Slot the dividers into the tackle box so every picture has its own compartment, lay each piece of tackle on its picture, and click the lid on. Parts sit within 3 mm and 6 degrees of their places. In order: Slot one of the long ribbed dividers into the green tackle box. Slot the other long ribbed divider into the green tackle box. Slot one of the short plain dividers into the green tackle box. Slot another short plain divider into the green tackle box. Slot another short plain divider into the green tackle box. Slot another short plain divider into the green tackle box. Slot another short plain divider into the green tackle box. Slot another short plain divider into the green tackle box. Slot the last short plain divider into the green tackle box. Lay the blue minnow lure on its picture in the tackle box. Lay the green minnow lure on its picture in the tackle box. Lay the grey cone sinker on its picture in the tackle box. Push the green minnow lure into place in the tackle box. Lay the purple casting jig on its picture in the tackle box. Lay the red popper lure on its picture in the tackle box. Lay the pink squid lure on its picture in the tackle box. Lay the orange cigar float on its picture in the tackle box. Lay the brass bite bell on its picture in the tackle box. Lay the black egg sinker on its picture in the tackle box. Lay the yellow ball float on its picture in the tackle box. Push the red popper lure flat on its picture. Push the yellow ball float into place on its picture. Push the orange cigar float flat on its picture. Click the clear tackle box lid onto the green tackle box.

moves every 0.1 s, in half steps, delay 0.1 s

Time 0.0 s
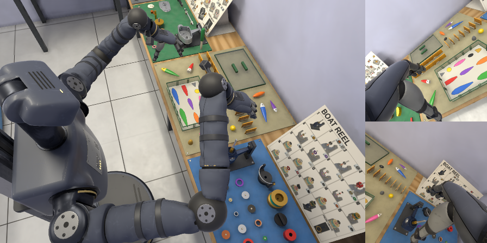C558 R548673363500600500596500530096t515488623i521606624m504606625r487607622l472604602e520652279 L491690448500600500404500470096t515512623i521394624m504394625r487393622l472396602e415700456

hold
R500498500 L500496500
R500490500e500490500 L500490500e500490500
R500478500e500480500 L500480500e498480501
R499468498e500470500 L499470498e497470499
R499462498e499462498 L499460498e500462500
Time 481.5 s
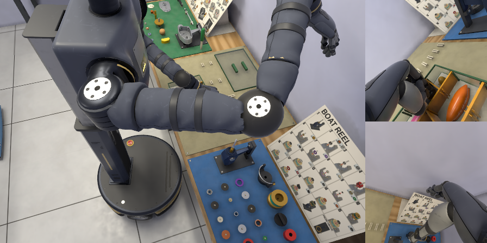C558 R592619385500600500600500500096t515488623i521606624m504606625r487607622l472604602e540598313 L544741416527596495405528515000t521456580i517452625m506457575r490460567l478461560e451689479

hold
L502500499
hold
L502496499
L502494499
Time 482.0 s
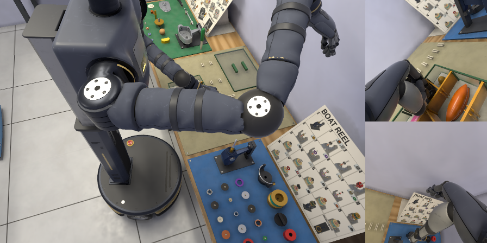C558 R592619385500600500600500500096t515488623i521606624m504606625r487607622l472604602e540598313 L544741416527596495405528515000t521456580i517452625m506457575r490460567l478461560e451689479

L500490500
L500484500
L500468500
L501454502501498504500
L503458514501500519500e542488531
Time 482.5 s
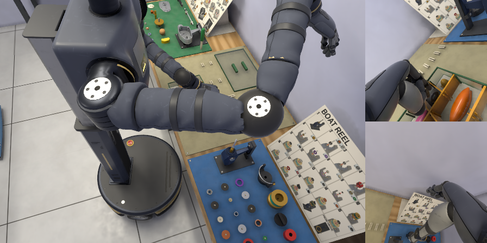C558 R592619385500600500600500500096t515488623i521606624m504606625r487607622l472604602e540598313 L544737416527596495405528515000t521456580i517452625m506457575r490460567l478461560e452688480

L505470530500502539500
L506480545501502553500
L505484552500502562500
L501490549500502558500
L500494540501502547500
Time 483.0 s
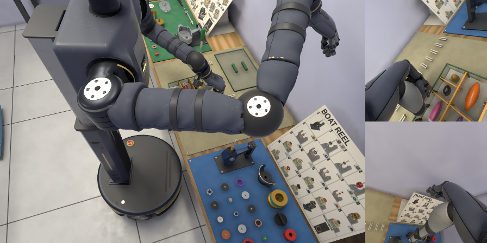C558 R592619385500600500600500500096t515488623i521606624m504606625r487607622l472604602e540598313 L544730425492600496402493516000t521456580i517452625m506457575r490460567l478461560e468683490

L500498528500500534500
L501498519500500522500
L502500510500500511500
hold
L500500500
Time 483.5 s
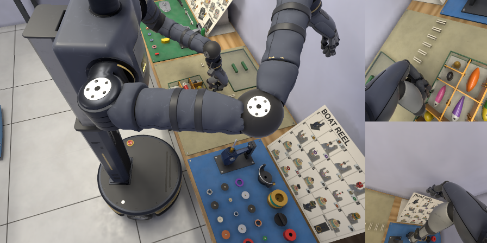C558 R592619385500600500600500500096t515488623i521606624m504606625r487607622l472604602e540598313 L543729432465593496407466517000t521456580i517452625m506457575r490460567l478461560e477680492

hold
L499500498
L500500494502500493500
L499500485500500483500
L497502475500500472500
L498506467499498464500
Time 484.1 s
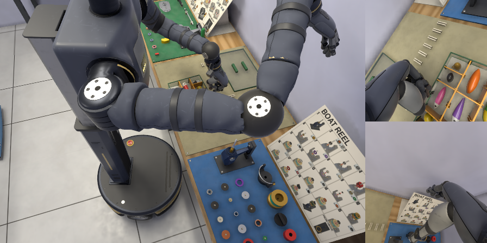C558 R592619385500600500600500500096t515488623i521606624m504606625r487607622l472604602e540598313 L543729430470595496406471516000t521456580i517452625m506457575r490460567l478461560e476681492

L499510458499498453500
L497512452499500447500
L496512456500500449500
L497512465499498458500
L497512475499498470500
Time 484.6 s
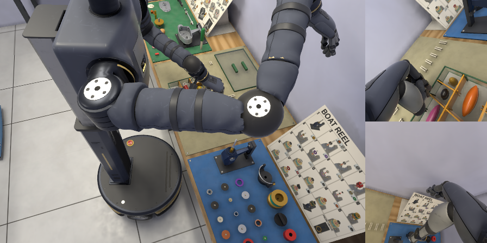C558 R592619385500600500600500500096t515488623i521606624m504606625r487607622l472604602e540598313 L544732419515599496402515516000t521456580i517452625m506457575r490460567l478461560e457687484

L498508484501500480500
L499504492500500489500
hold
hold
hold
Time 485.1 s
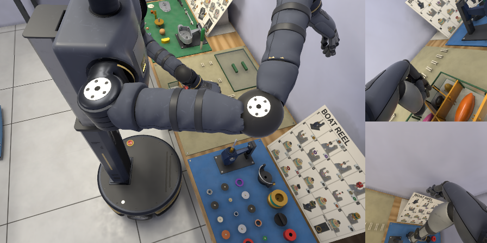C558 R592619385500600500600500500096t515488623i521606624m504606625r487607622l472604602e540598313 L544733416527596496405527515000t521456580i517452625m506457575r490460567l478461560e453688481

L501512502
L501524502
L500532500e499502498
L500532500
L500524500
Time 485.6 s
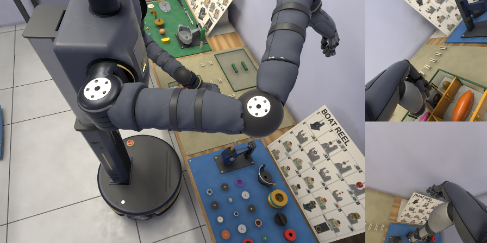C558 R592619385500600500600500500096t515488623i521606624m504606625r487607622l472604602e540598313 L544737416527596496405527515000t521456580i517452625m506457575r490460567l478461560e453689480

L498514501
L499506498
L500504500
L500502500
hold
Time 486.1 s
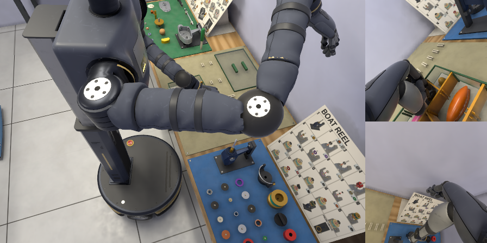C558 R592619385500600500600500500096t515488623i521606624m504606625r487607622l472604602e540598313 L544741416527596496405527515000t521456580i517452625m506457575r490460567l478461560e452689479

L498500501
L496500501
L496500501
L496500501
L496500501
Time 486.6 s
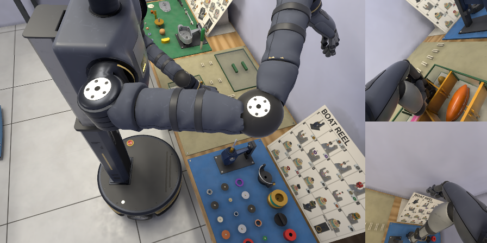C558 R592619385500600500600500500096t515488623i521606624m504606625r487607622l472604602e540598313 L544741416527596496405527515000t521456580i517452625m506457575r490460567l478461560e452689480

L496500501
hold
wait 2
L502500499
L502498499
L502494499
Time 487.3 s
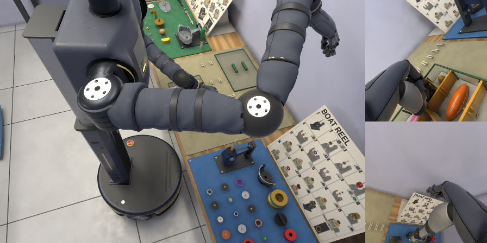C558 R592619385500600500600500500096t515488623i521606624m504606625r487607622l472604602e540598313 L543741416527596496405527515000t521456580i517452625m506457575r490460567l478461560e451689480

L500490500
L500484500
L499468498
L501454502501500502500
L503456514501500519500
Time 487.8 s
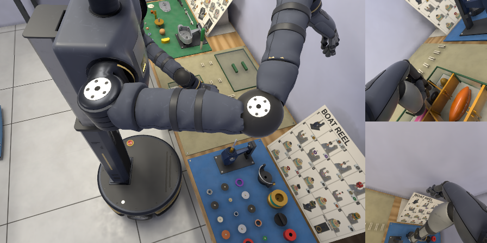C558 R592619385500600500600500500096t515488623i521606624m504606625r487607622l472604602e540598313 L544737416527596496405527515000t521456580i517452625m506457575r490460567l478461560e452689481

L504468528500500539500
L507480542501502553500e586472546
L507486551501502559500
L504490550500502558500
L502496540499502548500
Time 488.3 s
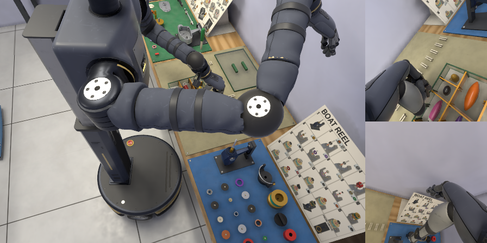C558 R592619385500600500600500500096t515488623i521606624m504606625r487607622l472604602e540598313 L543729425493600496401493515000t521456580i517452625m506457575r490460567l478461560e468683490

L501498530500502534500
L501498519500500522500
L502500510500500511500
hold
L500500500
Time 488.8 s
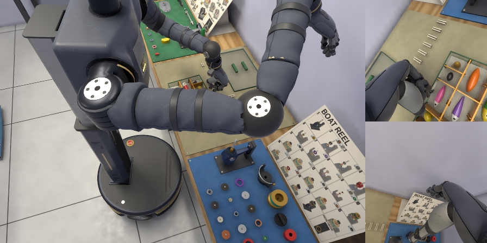C558 R592619385500600500600500500096t515488623i521606624m504606625r487607622l472604602e540598313 L543729432465594496407466517000t521456580i517452625m506457575r490460567l478461560e477680492

hold
hold
Lt500500508i499491502m500500504
Lt498509529i500472504m499496521
Lt496533543i502458503m499475542
Lt495551535i504455500m500451544l501500499
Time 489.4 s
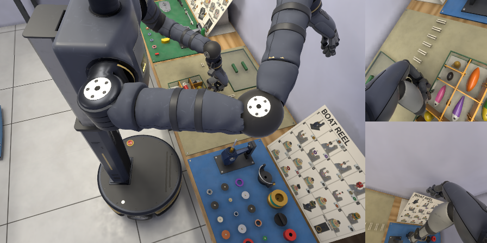C558 R592619385500600500600500500096t515488623i521606624m504606625r487607622l472604602e540598313 L543729432465594496407466517000t520458598i517439628m505456588r490460567l478461560e477680492

Lt496546516i504468497m501443529
Lt498529500i503478495m501463509
Li504488497m501480501
hold
hold
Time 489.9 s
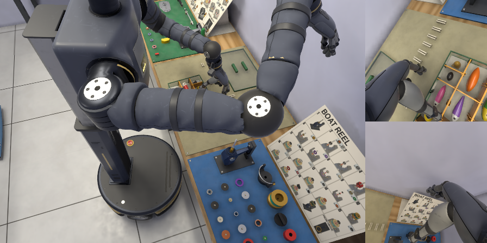C558 R592619385500600500600500500096t515488623i521606624m504606625r487607622l472604602e540598313 L543729432465594496407466517096t515511623i523396625m506396626r490460567l478461559e477680492

L505486509501496497500t500493501i501504501m500504500
L514474520500492496500t500489501i500508501m500512499
L531472542501488491500t500492501
L550476564502484489500t500495500i500505500m500504500
L567482586503480486500t500499500i500501500m500501500
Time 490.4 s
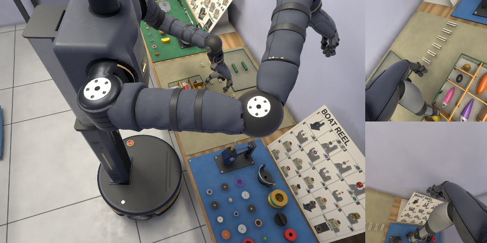C558 R592619385500600500600500500096t515488623i521606624m504606625r487607622l472604602e540598313 L549724440471596494405472508083t515502625i524403625m506405625r490460567l479461559e477677496

L576488599506476481500t500494501i500503501m500503501r500499499
L581494606507474480500t499500500i500502500m500502500
L581500606506474481500t500495500i500503500m500502500r500500499
L581506606508474482500t500492500i500504500m500503500r500500497l500500498
L580510602510474481500t500502500i500500499m500499500r500500501l501500500
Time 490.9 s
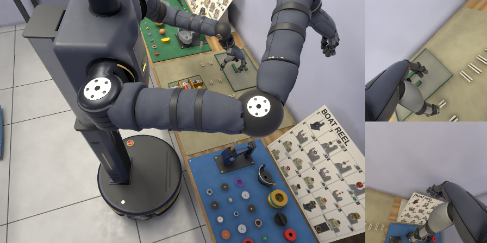C558 R592619385500600500600500500096t515488623i521606624m504606625r487607622l472604602e540598313 L569722465487599494402486487076t515498625i524406626m506407625r490460566l479461559e478673500

L570514589509478484500i500499500r500500501l500500501
L555516571508482486500
L538514550507488489500
L524510529504492494500
L511506513503496497500
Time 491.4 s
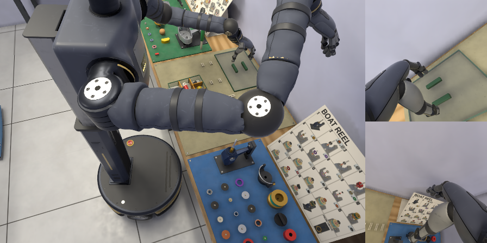C558 R592619385500600500600500500096t515488623i521606624m504606625r487607622l472604602e540598313 L584726485499600499404499471080t515500625i524405626m506406625r490460566l478461560e483673498

L503502503
hold
hold
L499514498
L499530498
L497546499
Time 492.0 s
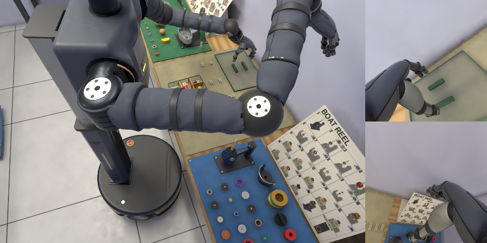C558 R592619385500600500600500500096t515488623i521606624m504606625r487607622l472604602e540598313 L586727486500600500405500469080t515501625i524405626m506406625r490460566l478461560e484674497

L498552501
L498546501
L500536500
L499524498
L499514498499500498500
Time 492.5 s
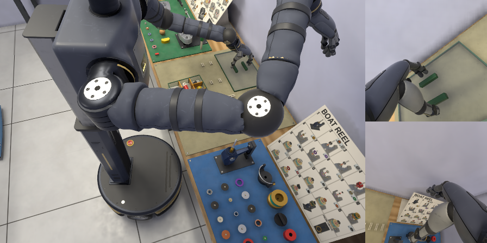C558 R592619385500600500600500500096t515488623i521606624m504606625r487607622l472604602e540598313 L585739486499600500405499469080t515501625i524405626m506406625r490460566l478461560e484677493

hold
L500502500
hold
hold
Lt500498500i500503500m500504500
Lt500490500i500511500m500512500
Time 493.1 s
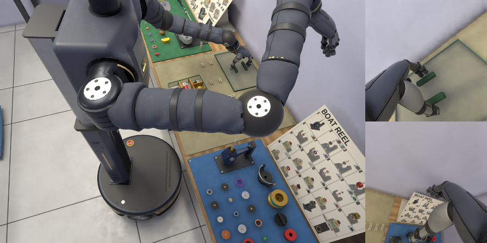C558 R592619385500600500600500500096t515488623i521606624m504606625r487607622l472604602e540598313 L585741486500600500405500469080t515501625i524406626m506406625r490460566l478461560e484678492

Li500511500m500512500
Lt500491500i500511500m500511500
Lt500499500i500499500m500501500
Lt501492500i500501500m500503499r500500498l501500498
Lt501484500i499504500m500505499r500500497
Lt501482500i499506500m500507499l501499497
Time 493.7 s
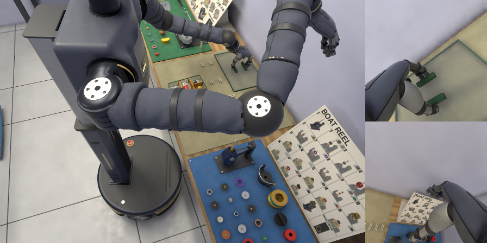C558 R592619385500600500600500500096t515488623i521606624m504606625r487607622l472604602e540598313 L585741486500600500405500469067t515496625i524414626m506414626r490460566l478461559e484678492

L500498500t501482499i499508499m500510498r500500497l501500497
L500494500r500500497
L500488500r500500497l500500498
L500474500i500508500r500500497l500500498
L497462499e498486518
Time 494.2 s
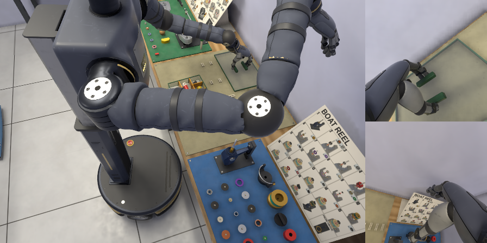C558 R592619385500600500600500500096t515488623i521606624m504606625r487607622l472604602e540598313 L585740486500600500405500470065t515494625i523414625m506415625r490460561l479461555e483678493

L484446487t500482499m500509499r500499497l500499498e490484523
L467436470500498500500e477488524
L441444445
L418458426501498502500r500499498l500499498
L406474416501498502500
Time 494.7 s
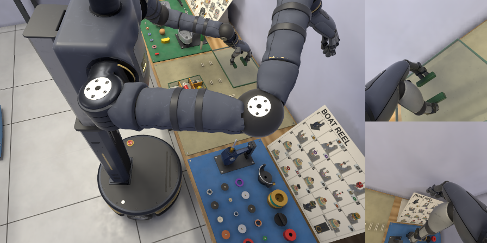C558 R592619385500600500600500500096t515488623i521606624m504606625r487607622l472604602e540598313 L576726477501600500405501468065t515494625i524414625m506414625r490459558l479459553e475676498

L405484412
L404492410499498503500r499498499
L404496410
L404500410500498500500
L404502410500498500500
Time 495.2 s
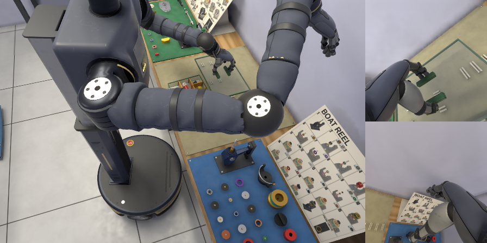C558 R592619385500600500600500500096t515488623i521606624m504606625r487607622l472604602e540598313 L553723457500600500406500467065t515494625i524414625m506414625r490457556l478459551e463680495

L402502411e454524462
L405502414499498503500e457522459
L418502426e460522457
L434502439501498502500e466518462
L454500458
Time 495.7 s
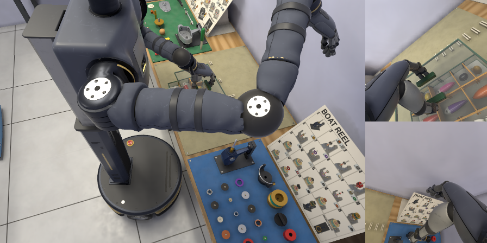C558 R592619385500600500600500500096t515488623i521606624m504606625r487607622l472604602e540598313 L527723432500600500406500465065t515494625i524414625m506414625r490457556l478459551e449687482

L472500472
L486500486
L496500495498500501500
hold
hold
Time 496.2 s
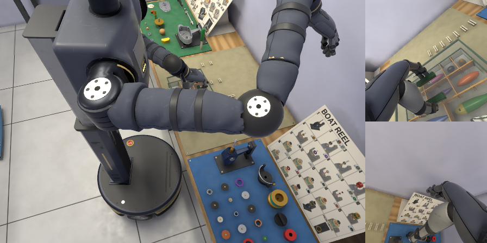C558 R592619385500600500600500500096t515488623i521606624m504606625r487607622l472604602e540598313 L522724427500600500407500464065t515494625i524414625m506414625r490457556l478459551e446688480

L497508499
L497518499502500499500
L499528498
L500534500
L500528500
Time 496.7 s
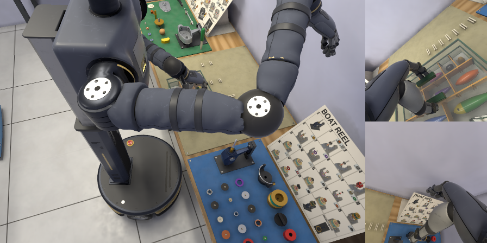C558 R592619385500600500600500500096t515488623i521606624m504606625r487607622l472604602e540598313 L522727427500600501407500464065t515494625i524414625m506414625r490457556l478459551e446688479

L500520500
L499514498
L499508498
L498508501
L498508501
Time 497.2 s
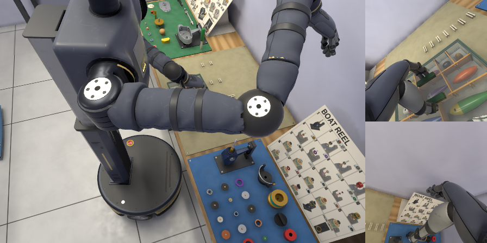C558 R592619385500600500600500500096t515488623i521606624m504606625r487607622l472604602e540598313 L522733427500600500407500464065t515494625i524414625m506414625r490457556l478459551e445688479

L498512501
L500516500
L498518501
L498520501501500502500
L498522501
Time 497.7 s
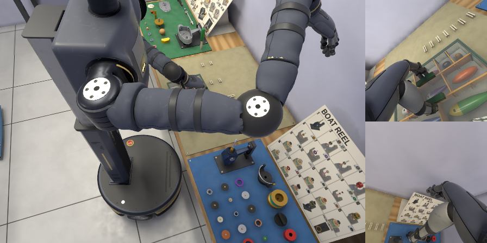C558 R591619385500600500600500500096t515488623i521606624m504606625r487607622l472604602e540598313 L522733427501600500407501464065t514495624i524415625m506415625r490457556l478459551e444688479

L498522501
hold
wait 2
L503500501500500500500
hold
hold
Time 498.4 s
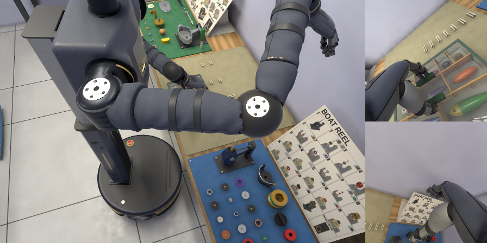C558 R592619385500600500600500500096t515488623i521606624m504606625r487607622l472604602e540599313 L522733427500600500407500464065t514495624i524415625m506415625r490457556l478459551e445688479

hold
hold
L500500500
hold
hold
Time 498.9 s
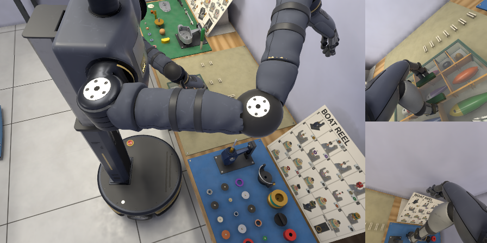C558 R592619385500600500600500500096t515488623i521606624m504606625r487607622l472604602e540598313 L522733427500600500407500464065t514495624i524415625m506415625r490457556l478459551e444688479

hold
L500498500
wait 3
L500500500t501484500i499506500m500508499
Lt500493500i500503500m500504500
Lt500501500i500499500m500499500
Lt500502500i500498500m500498500
Lt500503500i500497500m500497500
Lt500503500i500496500m500496500
Lt500505500i500493500m500493500r500501502l500501502
